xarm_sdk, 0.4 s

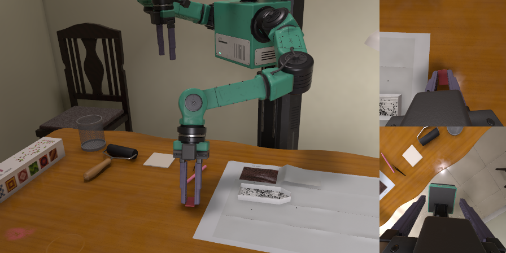R 390 21 281, 0 0 -100, 0 -100 0, 80. L 535 454 23, 21 27 -94, 79 -61 0, 21. Camera 837 1106 513, -40 -83 -39, -89 45 -5
right.set_servo_cartesian([390.2, 21.4, 280.9, 179.8, 0.1, -0.1])
right.set_gripper_position(850)
left.set_servo_cartesian([535.1, 454.0, 23.2, 179.8, -20.1, 52.7])
left.set_gripper_position(223)

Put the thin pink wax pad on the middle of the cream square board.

right.set_servo_cartesian([385.7, -18.2, 283.2, 179.9, 0.2, 0.0])
left.set_servo_cartesian([525.6, 374.7, 49.2, 180.3, -19.7, 54.9])
left.set_gripper_position(163)
